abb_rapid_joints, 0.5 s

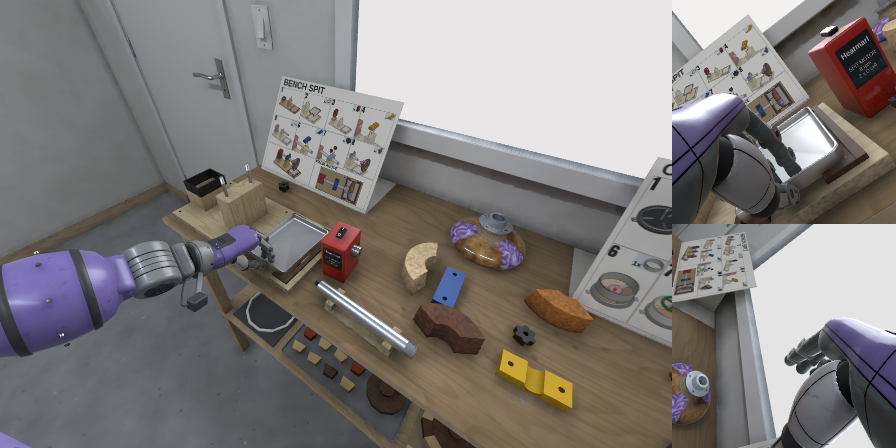R joints 90 65 -18 104 82 -83 -18, 529 -333 396, 42 -9 -90, 71 65 26, 96, tips 15 -12 123, 21 106 124, 4 106 125, -13 107 122. L joints 30 71 -30 109 33 -11 31, 508 291 34, 41 -17 -90, -83 35 -44, 3, tips 14 -38 124, 25 -57 126, 2 -55 126, -10 -43 56. Torso joints 429. Base. Head 17 42. Camera 167 24 499, 72 22 -66, 29 -96 0
T_ROB_R: MoveAbsJ [89.7,64.5,-18.3,103.9,81.8,-83.3,-18.2], vmax, fine, tool0;
T_ROB_R: g_MoveTo 96.0;
T_ROB_R: Set_thumb [15.0,-12.1,123.0];
T_ROB_R: Set_index [21.1,105.7,124.2];
T_ROB_R: Set_middle [4.0,106.4,125.3];
T_ROB_R: Set_ring [-12.5,106.8,121.6];
T_ROB_L: MoveAbsJ [29.9,71.1,-30.4,108.8,33.4,-11.0,31.5], vmax, fine, tool0;
T_ROB_L: g_MoveTo 3.1;
T_ROB_L: Set_thumb [13.8,-37.8,124.1];
T_ROB_L: Set_index [24.5,-56.6,125.5];
T_ROB_L: Set_middle [1.8,-55.3,125.8];
T_ROB_L: Set_ring [-9.8,-42.7,55.8];
Set_torso [429.4];
Set_base [0.0,0.0,0.0];
Set_head [16.7,41.6];

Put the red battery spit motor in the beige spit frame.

T_ROB_R: Set_thumb [14.9,-12.0,123.1];
T_ROB_R: Set_index [21.1,105.6,124.3];
T_ROB_R: Set_middle [3.9,106.3,125.3];
T_ROB_R: Set_ring [-12.6,106.7,121.6];
T_ROB_L: g_MoveTo 17.9;
T_ROB_L: Set_thumb [14.8,-28.6,123.9];
T_ROB_L: Set_index [23.5,-61.7,125.5];
T_ROB_L: Set_middle [4.6,-61.2,125.8];
T_ROB_L: Set_ring [-9.8,-40.5,64.2];
Set_base [-0.1,0.1,0.0];
